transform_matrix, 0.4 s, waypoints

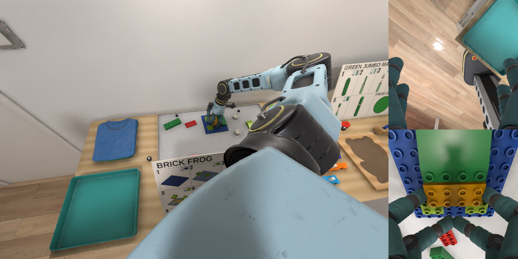R 372 -498 36, 13 19 -97, -79 61 1, 57, tips 18 -35 130, 19 38 131, -19 6 125, -19 -6 125. L 454 342 370, 0 0 -100, 0 -100 0, 112, tips 19 66 131, 19 -66 131, -19 -66 131, -19 66 131. Base. Head -48 55. Camera 99 -52 677, 38 -43 -82, -74 -67 0
right matrix: -0.600 -0.789 0.132 0.372 -0.767 0.614 0.187 -0.498 -0.229 0.011 -0.973 0.036; gripper: 0.057; thumb: 0.018 -0.035 0.130; index: 0.019 0.038 0.131; middle: -0.019 0.006 0.125; ring: -0.019 -0.006 0.125
left matrix: 1.000 0.000 0.000 0.454 0.000 -1.000 -0.002 0.342 0.000 0.002 -1.000 0.370; gripper: 0.112; thumb: 0.019 0.066 0.131; index: 0.019 -0.066 0.131; middle: -0.019 -0.066 0.131; ring: -0.019 0.066 0.131
base: 0.000 0.000 0.000
head: -0.837 0.959

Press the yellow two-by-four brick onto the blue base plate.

right matrix: -0.599 -0.790 0.131 0.372 -0.766 0.613 0.192 -0.497 -0.232 0.015 -0.973 0.023; gripper: 0.042; thumb: 0.018 -0.008 0.123; index: 0.019 -0.003 0.118; middle: -0.019 -0.003 0.120; ring: -0.019 0.003 0.120
left matrix: 1.000 0.000 -0.002 0.456 0.000 -1.000 0.000 0.342 -0.002 0.000 -1.000 0.370
